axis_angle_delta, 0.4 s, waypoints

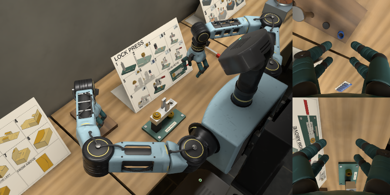R 382 -239 143, 0 0 -100, -100 0 0, 56, tips 19 -36 131, 19 36 131, -19 35 131, -19 -36 131. L 514 282 120, -1 0 -100, -88 -47 1, 36, tips 19 26 131, 19 -26 131, -19 -26 131, -19 26 131. Base. Camera -129 648 1156, 43 -46 -78, -73 -68 0

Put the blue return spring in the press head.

right position: 0.0 0.0 0.0; gripper: 5.6; thumb: 0.0 0.1 0.0; index: 0.0 0.0 0.0; middle: 0.0 0.0 0.0; ring: 0.0 0.0 0.0
left position: 0.0 0.3 -7.5; rotation: 0.28 -0.96 0.04 1.0; gripper: 3.6; index: 0.0 0.0 0.0; middle: 0.0 0.0 0.0; ring: 0.0 0.0 0.0
base: 0.0 0.0 0.0
